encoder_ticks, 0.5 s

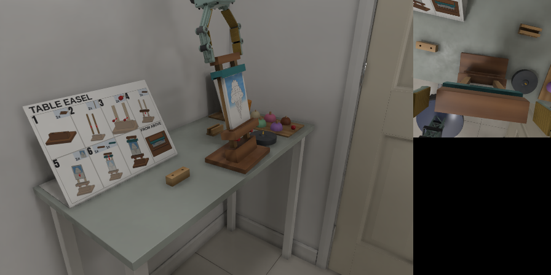R joints 18 43 72 -5 76 -21, 836 -287 351, -21 -2 -98, 8 -100 0, 167. Torso joints 173. Camera 254 526 486, 59 -71 -39, -78 -63 -2
2250,2539,2873,1992,2909,1813,167,173

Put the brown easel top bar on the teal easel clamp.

2249,2536,2858,1992,2926,1812,169,173
